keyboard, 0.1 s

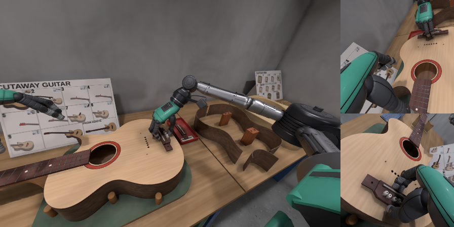R -9 322 348, -1 100 0, -91 -1 -42, 34, tips 15 21 125, 24 70 126, 6 71 125, -10 42 57, -22 41 52. L -328 205 214, 27 96 7, -50 20 -84, 96, tips 15 12 123, 21 -106 124, 4 -106 125, -13 -107 122, -28 -104 102. Base. Camera 1306, 3 53 85, 100 -6 0

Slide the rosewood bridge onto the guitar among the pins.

R> a3 r4 s1 x17
